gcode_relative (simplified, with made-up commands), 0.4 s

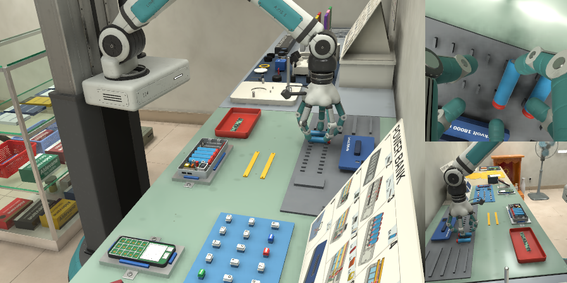R 666 99 808, 1 -5 -100, 44 90 -4, 68, tips 0 -42 146, 40 -13 147, 25 34 147, -25 35 147, -40 -13 146. Base. Camera 972 -1015 1343, -46 77 -44, 87 48 -7

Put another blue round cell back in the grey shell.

G91 G1 X0.8 Y-1.1 Z-11.7 A0.0 B0.0 C0.0 S68.6
